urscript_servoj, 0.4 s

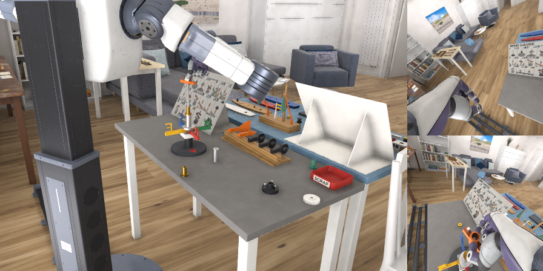R joints 32 53 -43 132 51 -65 54, 438 -105 311, -10 40 -91, 96 28 1, 10, tips 18 29 107, 18 63 108, 7 45 63, -10 43 56, -22 41 51. L joints 49 102 -26 128 85 -75 57, 419 402 513, 5 -13 -99, -94 -35 0, 0, tips 15 -38 125, 16 -56 126, 6 -44 74, -10 -40 66, -22 -39 59. Torso joints 809. Base. Camera -752 -812 598, 82 44 -36, 47 -88 0
servoj([0.5671, 0.9182, -0.7478, 2.3053, 0.8876, -1.1373, 0.9472]) # right
rq_move(230) # right
set_thumb([0.018, 0.029, 0.107]) # right
set_index([0.018, 0.063, 0.108]) # right
set_middle([0.007, 0.045, 0.063]) # right
set_ring([-0.010, 0.043, 0.056]) # right
set_little([-0.022, 0.041, 0.051]) # right
servoj([0.8575, 1.7716, -0.4546, 2.2350, 1.4893, -1.3158, 0.9900]) # left
rq_move(255) # left
set_thumb([0.015, -0.038, 0.125]) # left
set_index([0.016, -0.056, 0.126]) # left
set_middle([0.006, -0.044, 0.074]) # left
set_ring([-0.010, -0.040, 0.066]) # left
set_little([-0.022, -0.039, 0.059]) # left
set_torso([0.809])
set_base([0.000, 0.000, 0.0000])

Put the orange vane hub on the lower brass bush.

servoj([0.4326, 0.9019, -0.8005, 2.2232, 0.7537, -0.9916, 0.8999]) # right
rq_move(255) # right
set_thumb([0.018, 0.035, 0.103]) # right
set_index([0.020, 0.055, 0.105]) # right
set_ring([-0.010, 0.042, 0.056]) # right
set_little([-0.021, 0.041, 0.052]) # right
rq_move(254) # left
set_thumb([0.014, -0.039, 0.124]) # left
set_middle([0.006, -0.044, 0.075]) # left
set_ring([-0.010, -0.041, 0.066]) # left
set_little([-0.021, -0.039, 0.059]) # left
